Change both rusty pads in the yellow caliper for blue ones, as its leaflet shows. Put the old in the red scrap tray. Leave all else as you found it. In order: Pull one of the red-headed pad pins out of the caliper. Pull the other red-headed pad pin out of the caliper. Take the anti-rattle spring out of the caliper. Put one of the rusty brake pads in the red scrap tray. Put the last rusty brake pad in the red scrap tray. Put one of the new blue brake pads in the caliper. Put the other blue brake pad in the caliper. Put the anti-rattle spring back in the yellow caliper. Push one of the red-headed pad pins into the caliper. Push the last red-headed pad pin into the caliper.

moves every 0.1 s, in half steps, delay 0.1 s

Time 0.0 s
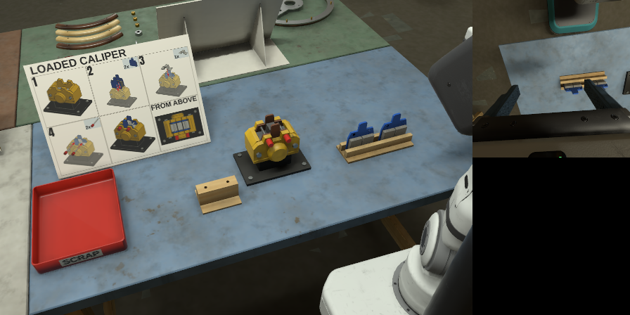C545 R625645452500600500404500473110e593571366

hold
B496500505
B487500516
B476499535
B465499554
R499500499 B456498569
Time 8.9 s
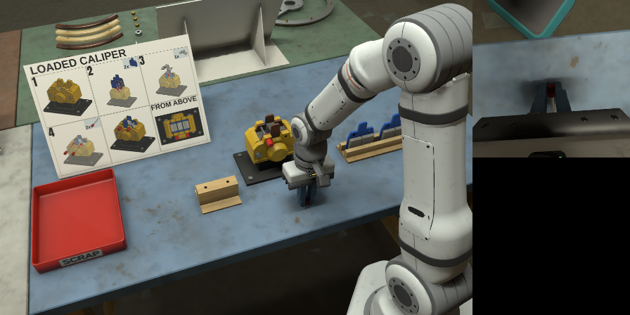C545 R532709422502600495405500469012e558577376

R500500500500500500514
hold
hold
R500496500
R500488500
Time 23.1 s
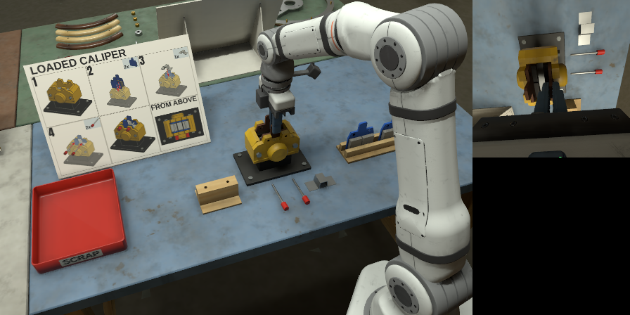C545 R515677454501600500531500405004e555578380

R500478500
R500454500
R500436500
R499424499
R500428497
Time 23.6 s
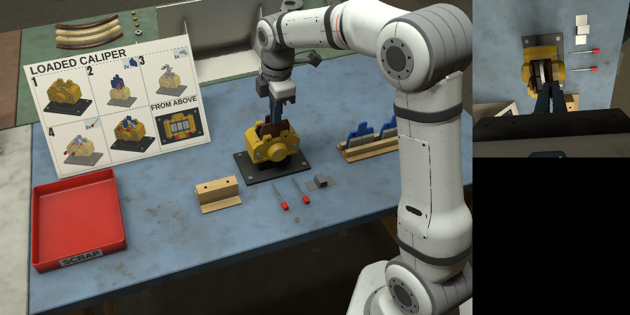C545 R515668454501600500531500405004e556577378

R501444499
R501464501
R501482501
R500494500
hold
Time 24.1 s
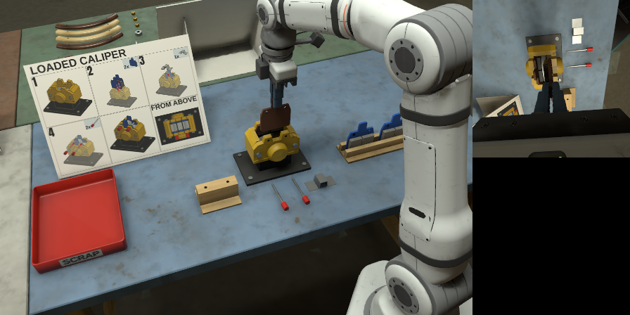C545 R515658454501600500531500405004e558576375

hold
R489496494
R474496483
R449494469
R429494458
R412494449
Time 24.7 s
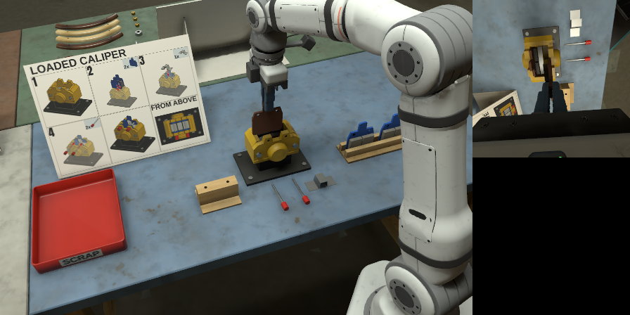C545 R508657449501600500531500405004e557576374

R404496444
R401500441
R399504440
R399510440
R399514442
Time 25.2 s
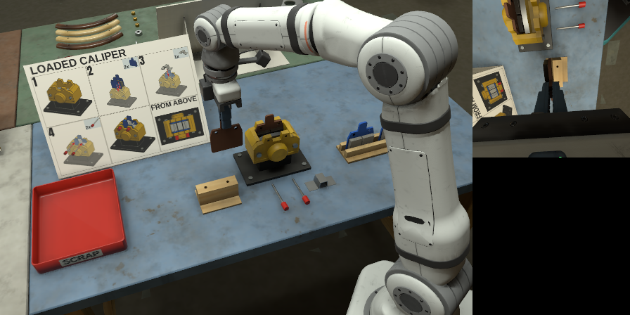C545 R483657435501600500531500405004e549577372

R401516444
R401516444
R399514442
R401514444
R401514444
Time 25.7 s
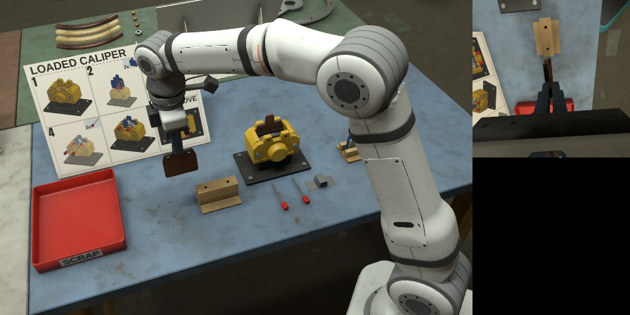C545 R457662420501600500531500405004e535582372

R402514445
R402512445
R402514445
R401516444
R401520444
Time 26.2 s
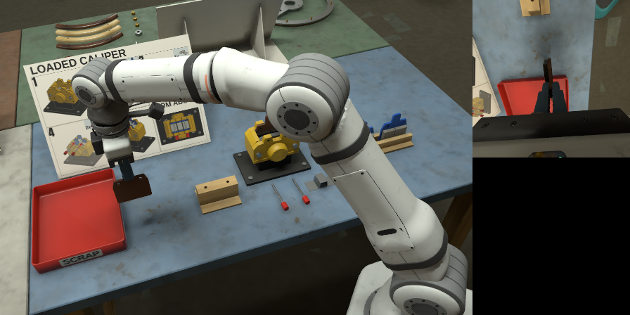C545 R432666405501600500531500405004e518591370

R408534445
R419550451
R442572462
R465584476
R486576489
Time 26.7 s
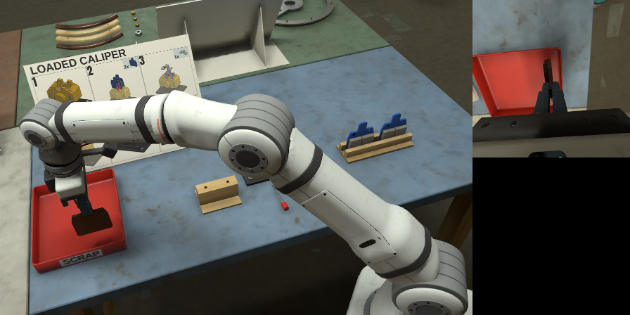C545 R412679393501600500531500405004e501605368

R499558496
R503538500
R503524500
R500510500
hold
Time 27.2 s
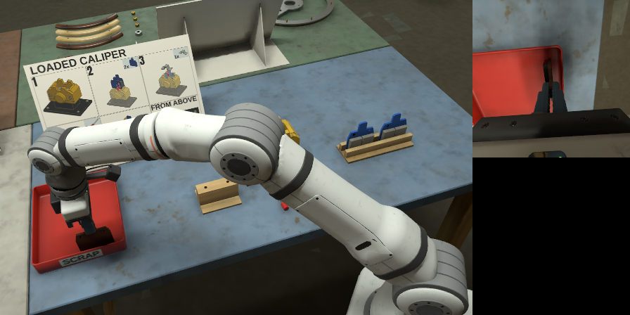C545 R411691392501600500531500405004e497609368

hold
R500500500500500500516
hold
hold
hold
hold
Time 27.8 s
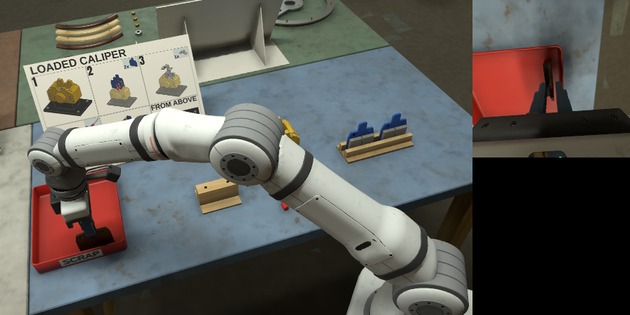C545 R411691392501600500531500405019e497609368

hold
R500494500
R501482499
R504460501
R510438504
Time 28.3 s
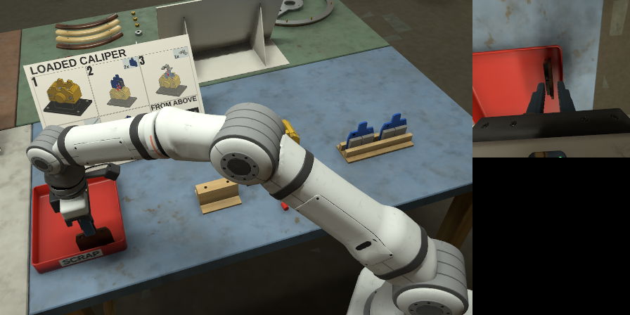C545 R411689392501600500531500405020e498609368

R524430518
R548440537
R572458552
R585474559
R589484560
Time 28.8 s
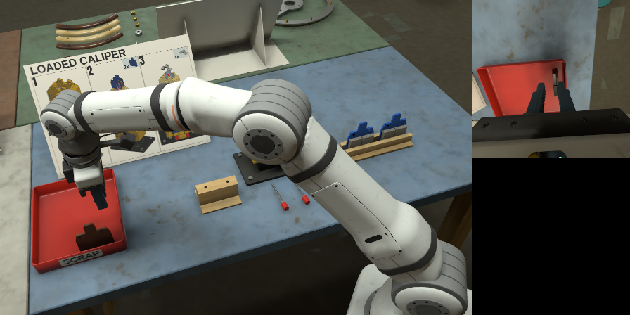C545 R422675400500600500531500405020e506600369

R591488562
R594488562
R595488563500500500500
R594490565
R592492563
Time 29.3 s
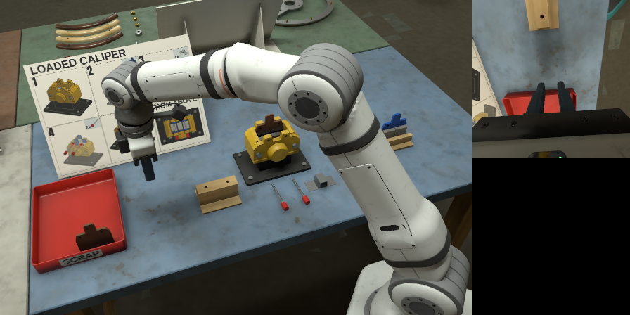C545 R446672416500600500531500405020e523589373

R592492560
R594492562
R595490563
R595490563
R592490563
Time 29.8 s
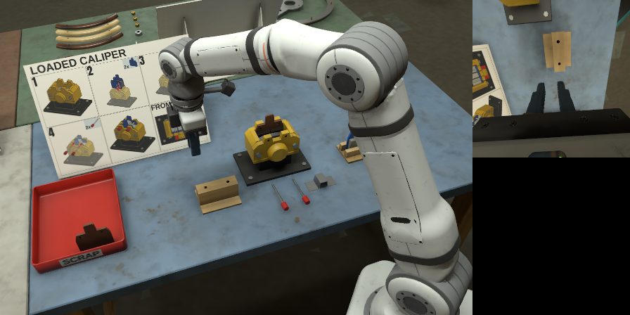C545 R469670433500600500531500405020e536583376

R591490562
R589488563
R592488566
R592490569
R591490568
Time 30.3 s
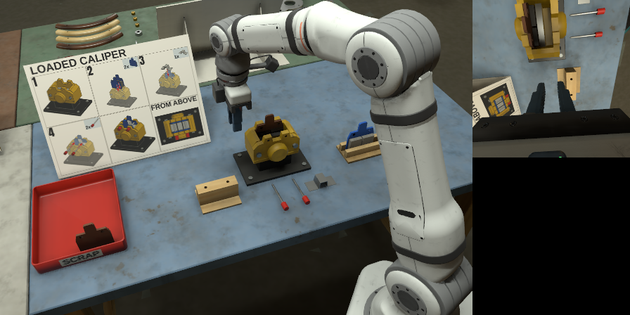C545 R493668449500600500531500405020e547580379

R582496562
R572504552
R551522537
R530540518
R511548506
